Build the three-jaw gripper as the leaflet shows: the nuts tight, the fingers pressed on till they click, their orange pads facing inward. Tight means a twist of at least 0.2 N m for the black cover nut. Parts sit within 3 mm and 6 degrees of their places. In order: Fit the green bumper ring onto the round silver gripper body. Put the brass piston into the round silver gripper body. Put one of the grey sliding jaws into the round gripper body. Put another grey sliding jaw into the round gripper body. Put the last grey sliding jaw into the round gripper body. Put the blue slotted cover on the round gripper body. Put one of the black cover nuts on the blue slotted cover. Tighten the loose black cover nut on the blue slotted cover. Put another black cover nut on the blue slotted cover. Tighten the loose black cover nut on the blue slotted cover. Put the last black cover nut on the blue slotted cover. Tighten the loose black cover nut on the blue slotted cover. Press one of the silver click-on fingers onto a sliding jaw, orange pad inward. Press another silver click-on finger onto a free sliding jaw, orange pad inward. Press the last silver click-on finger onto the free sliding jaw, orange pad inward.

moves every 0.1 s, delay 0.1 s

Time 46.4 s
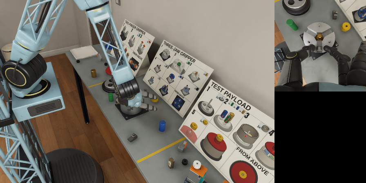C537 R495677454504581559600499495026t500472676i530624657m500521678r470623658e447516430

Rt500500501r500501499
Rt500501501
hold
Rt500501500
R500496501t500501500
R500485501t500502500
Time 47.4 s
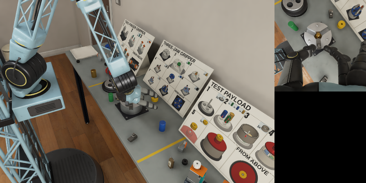C537 R495669448509584553599499484024t500474676i530624657m500522678r470624657e439510432

R503502450486526505500
R504507447486526506500e495497511
R504511448486526507500
R504516450487525509500
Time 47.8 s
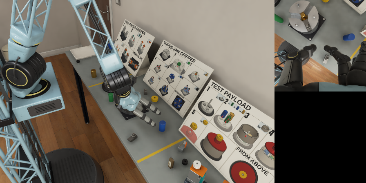C537 R496670427518593532587500450023t500475676i530624657m500522679r470624657e432506435

R504519457489522508500
R503519470492515506500
R501515483495508503500
R500508493
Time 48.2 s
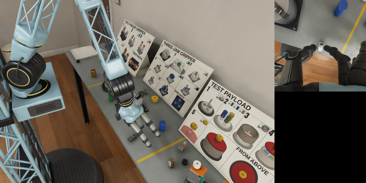C537 R498677412515598516570501429023t500475676i530624657m500522679r470624657e439510438

hold
hold
hold
hold
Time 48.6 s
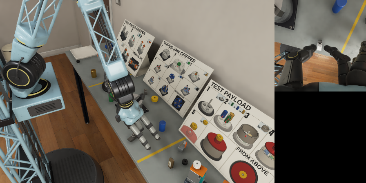C537 R498679411515598514569500428023t500475676i530624657m500522679r470624657e441511438

R500508500500501500500
R500515501
R500520501500501501500
R500518500500501500500
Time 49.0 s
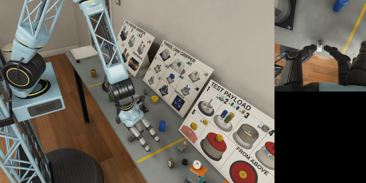C537 R498683411515598514569500427023t500475676i530624657m500522679r470624657e444513437

R500514500
R500510500
R500505500
hold
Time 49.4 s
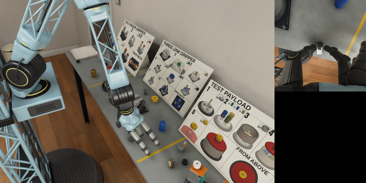C537 R498688411515598514568500427023t500475676i530624657m500522679r470624657e449516434

hold
Rt500502500m500497500
Rt500505500m500494500
Rt500505500m500494500
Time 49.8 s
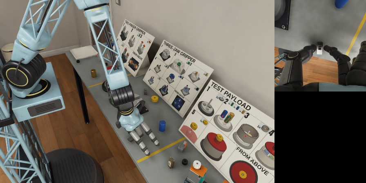C537 R498688411515598514568500427021t500476676i530624657m500521679r470624657e449516434

Rt500505500m500494500
Rt500505500m500494500
Rt500505500m500494500
Rt500501500m500498499
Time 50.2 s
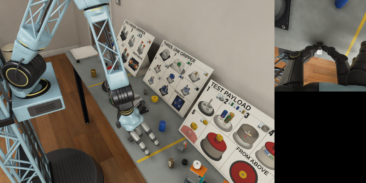C537 R498688411515598514568500427009t500482676i530624657m500514679r470624657e449516434

Rt500505498i500498502m500491496r500498502
Ri500495504r500496504
Rt500506498i500494505m500490497r500495504
Rt500506498i500494505m500492497r500494505
Rr500495504
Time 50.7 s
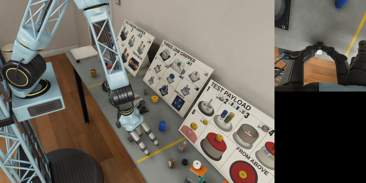C537 R498688411515598514568500427006t500483676i530619661m500512678r470620661e449516434

Rt500507498i500497503m500491497
R500499500t500507497i500497502m500490496r500496503
R500491500
R500483500t500509496i500498501m500488495r500496503
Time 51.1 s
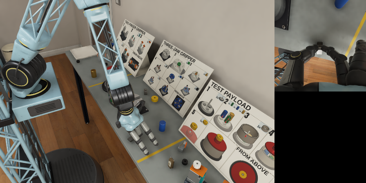C537 R498688411515598514568500427005t500483676i530615665m500512678r470615665e449516434

R500478500i500496502m500487494r500496503
R500480501t500510496i500496503m500485494r500496503
R500488500i500496503m500484493r500497502
Rt500511496i500496503m500483493r500498501
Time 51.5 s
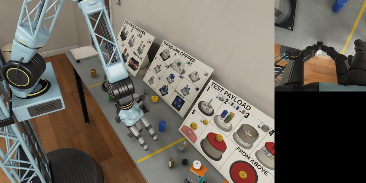C537 R498680411515598514568500427005t500484676i530611667m500512678r470611668e443512437

hold
Rt500512495i500496502m500481492r500497502
Rt500513495i500496502m500480491r500496502
Rt500514494i500496502m500479490r500495503
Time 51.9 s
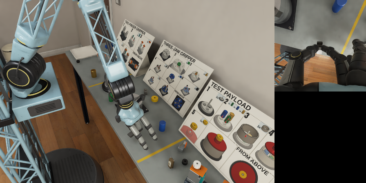C537 R498680411515598514568500427004t500484676i530606670m500512678r470608670e442512438

R500498500
R500490502t500515493i500497502m500477489r500496502
R500480505500501500500t500516493i500497502m500476488r500496502
R500471514500503500500i500496502m500475487r500496502
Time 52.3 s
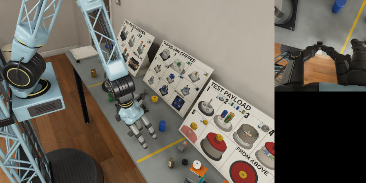C537 R498677411515598514568500427004t500484675i530603672m500511678r470603672e441511438

R501466523500504500500t500517492i500496502m500474486r500497502
R502470536500505500500t500518492i500496502m500473486r500496502
R503478544499506500500
R504487549499506500500i500497502m500472485r500496501
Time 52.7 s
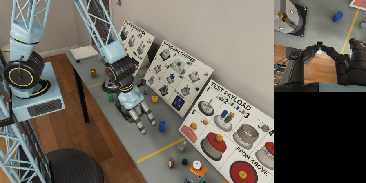C537 R498665423517598513563500422003t500484675i530598675m500511678r470598675e428505446

R505493551500506500500
R506497551500506500500
R507501551500506500500
R507504551500505499500
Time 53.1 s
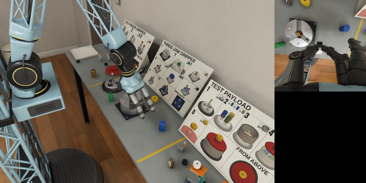C537 R500662441517598511557499418003t500484675i530596676m500511678r470595676e421502455

R507507550500505499500e502505527
R506509547500504500500e505506528
R506511543501504500500e507507526
R503512532e508507518
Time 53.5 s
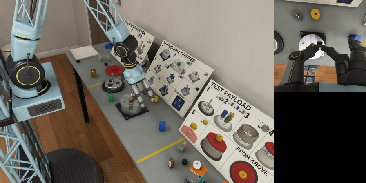C537 R503666464518598509550498413003t500484675i530596676m500511678r470595675e422504466

R501511520e507505510
R499507509500500499500e504503503
Re501500499
hold
